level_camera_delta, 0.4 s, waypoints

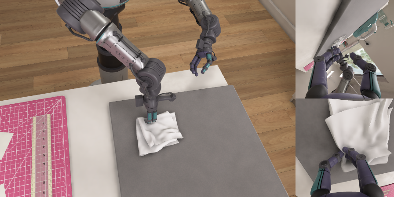R 29 633 377, 3 99 -15, 19 -15 -97, 0, tips 0 -7 97, 8 1 98, -8 4 98. L 183 590 528, -28 29 -91, 62 -67 -41, 18, tips 0 15 96, 8 -14 97, -8 -14 97. Camera 1510, 3 82 58, 100 -3 0

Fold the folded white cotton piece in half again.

R500500506500500500529t500486499i500520499m500516498 L500500500500500500499t500500501i500500500m500500500
